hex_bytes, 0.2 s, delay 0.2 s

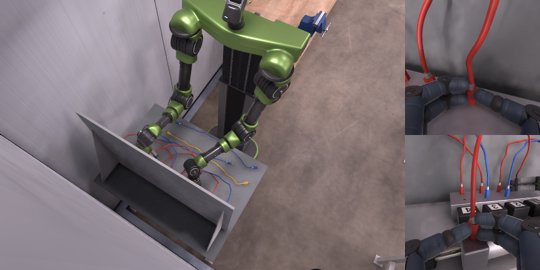R -338 1606 600, 16 96 -25, 87 -25 -42, 4, tips 0 -10 127, 12 11 130, -12 11 132. L -152 1792 480, -45 89 -5, 72 33 -62, 4, tips 0 10 126, 12 -12 130, -12 -11 132. Base. Camera 2692, -3 91 42, 100 3 0

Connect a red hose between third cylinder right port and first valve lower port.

8018057F9800800800D5D8007238658008BD83F8008CE8498018027F4800800800D4D8008B384880076982E80075D836800800800
